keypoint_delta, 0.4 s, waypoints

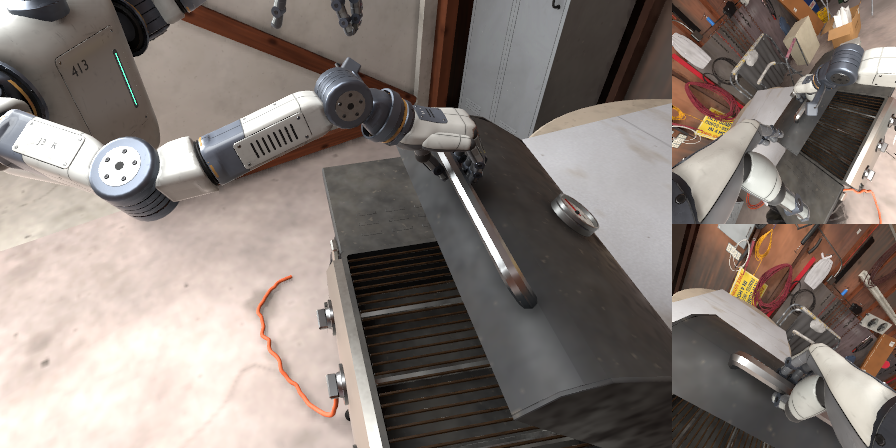R 148 426 534, 31 95 7, 94 -32 15, 5, tips 16 33 123, 26 54 125, 4 52 124, -12 55 121, -26 62 109. L -50 267 696, 0 100 0, -95 0 31, 96, tips 15 12 123, 21 -106 124, 4 -106 125, -13 -107 122, -28 -104 102. Camera 796, -4 70 71, 100 6 0

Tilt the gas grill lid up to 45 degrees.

R499499501457515493542486507t500478500i499524500m500525501r500522500l500517500 L499499501500501500500501500
